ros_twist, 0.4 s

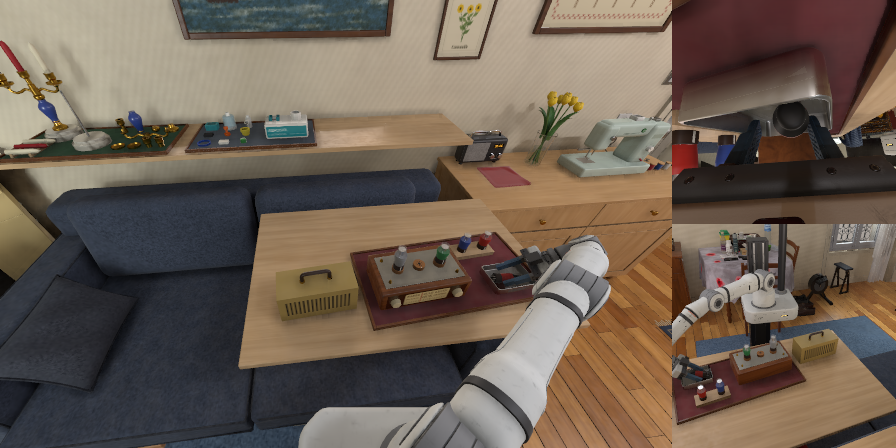R 558 -403 38, 7 78 -62, -100 9 0, 54. Base. Head 0 41. Camera 8 150 745, 75 0 -66, 0 -100 0

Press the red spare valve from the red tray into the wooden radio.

twist: {linear: {x: 0.003, y: -0.005, z: 0.099}, angular: {x: -0.48, y: 0.04, z: 0.01}}
gripper: {position: 0.054}
cmd_vel: {linear: {x: 0.000, y: 0.000}, angular: {z: 0.000}}
head: {pan: 0.00, tilt: 0.00}
